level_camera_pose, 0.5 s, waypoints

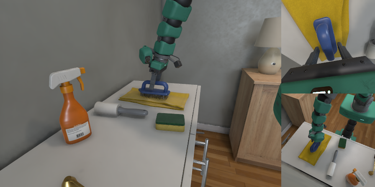R 55 226 677, -24 96 12, -44 0 -90, 60. Camera 302, -2 37 93, 100 5 0
R514557419476596512456500410060

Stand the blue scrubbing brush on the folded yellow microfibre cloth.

R517533416
